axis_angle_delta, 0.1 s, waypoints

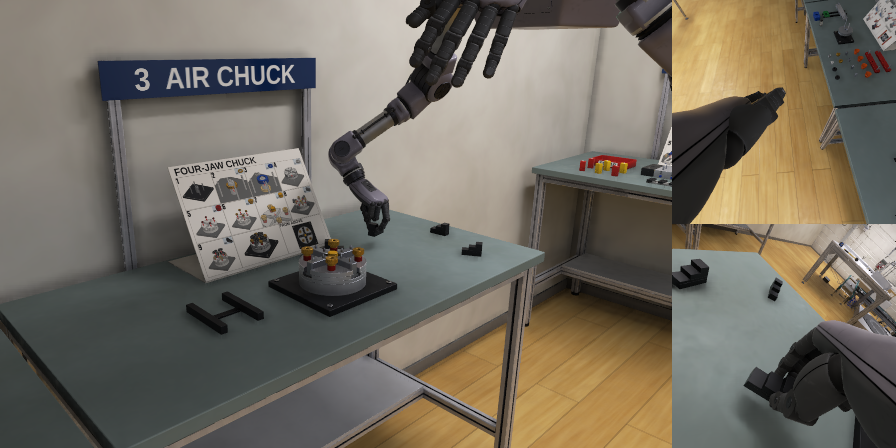R 112 -453 912, -1 -1 -100, -53 85 0, 16, tips 14 32 124, 22 63 125, 5 63 125, -11 40 59, -27 38 54. L 447 331 1402, -6 -50 -87, -78 -52 35, 29, tips 55 -104 74, 30 -143 97, 5 -154 102, -20 -144 98, -44 -120 88. Base. Camera 879 924 1410, -40 -86 -30, -91 42 1

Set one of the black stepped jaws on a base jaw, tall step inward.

right position: 6.1 6.5 3.4; rotation: 0.10 -0.04 -0.99 4.0; gripper: 0.1; thumb: 0.5 3.7 -1.9; index: -0.2 -2.1 -0.8; middle: 0.0 -1.9 -0.9; ring: 0.0 0.1 -0.2; little: 0.0 0.1 -0.2
left position: 0.0 0.0 0.0; rotation: -0.81 0.23 0.54 0.5; gripper: 2.8; thumb: 0.0 0.0 0.0; index: 0.0 0.0 0.1; middle: 0.0 0.0 0.0; ring: 0.0 0.0 0.0; little: 0.0 -0.1 -0.1
base: 0.0 0.0 0.0
